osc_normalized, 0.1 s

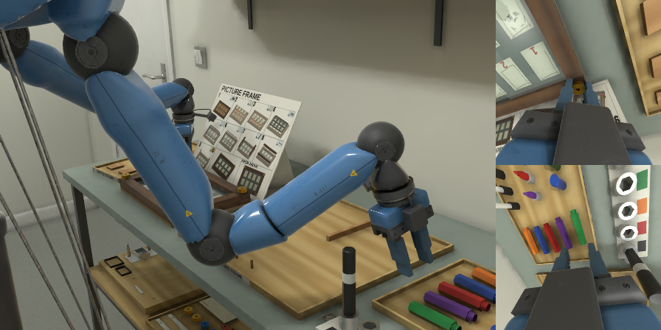R 445 -551 975, 21 -19 -96, -95 21 -25, 38. L 663 425 905, 0 0 -100, 67 75 0, 23. Base. Camera -361 -1065 1470, 62 72 -31, 75 -66 -5

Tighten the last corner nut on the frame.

[0.000, 0.000, 0.000, 0.000, 0.000, 0.000, 0.20, 0.000, 0.000, 0.000, 0.000, 0.001, -0.292, 0.99, 0.000, 0.000, 0.000]
